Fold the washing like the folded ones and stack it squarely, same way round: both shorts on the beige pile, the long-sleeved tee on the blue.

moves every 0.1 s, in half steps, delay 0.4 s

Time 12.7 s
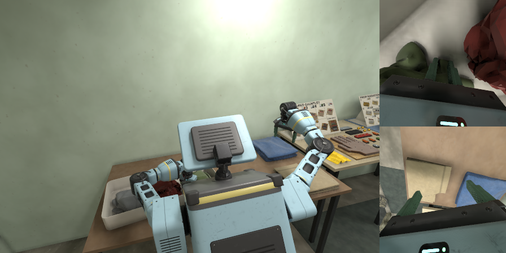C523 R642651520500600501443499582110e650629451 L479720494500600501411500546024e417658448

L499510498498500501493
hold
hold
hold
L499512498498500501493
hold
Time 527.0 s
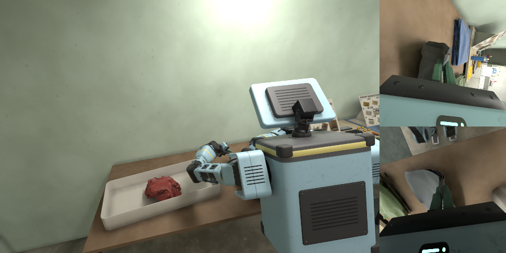C523 R575695468516599505403516482005e636626496 L560693561568556547566425495006e495658464

R481528495501500504500e486510493 L476530494494498513500
R479526496500500506500 L477528496494498513500
R481528495e494536490 L479530496494500513500
R483532496501500504500e497554488 L481534497494500513500
R484534498501500504500e498556486 L481538497494498513500
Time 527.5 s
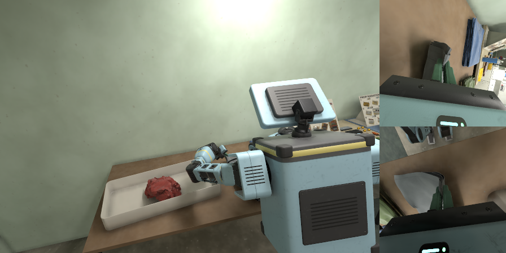C523 R570703467512599506402513482005e632631494 L554701560560566545574433500006e494658464

R484534498e498554486 L480540497492498512500
R484532498501500504500e498550484 L480534497494498511500
R484534498e500552483 L481536495494500513500
R487526499 L485526495496500510500
R494514500501500502500 L493514499
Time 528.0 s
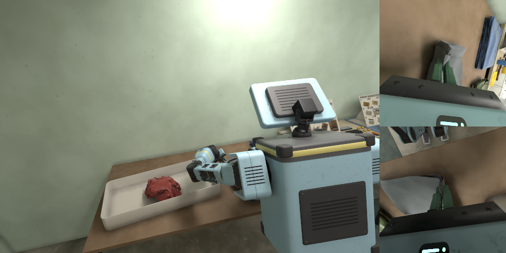C523 R566711466509599506402510482005e631643491 L549710559552575541581442504006e495657465

hold
hold
hold
hold
hold
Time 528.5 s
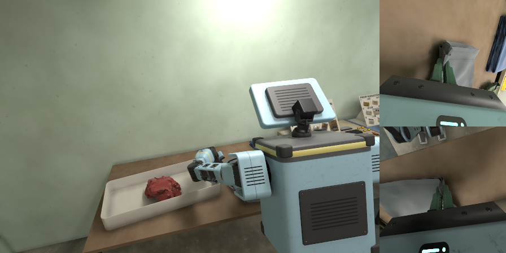C523 R563717466507599507402509482005e631650488 L546716558547579539585447506006e496658465

L502500499
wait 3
R500500500500500500514 L500500500500500500515
R500500500500500500513 L500500500500500500512
hold
hold
R500500500500500500518 L500500500500500500517
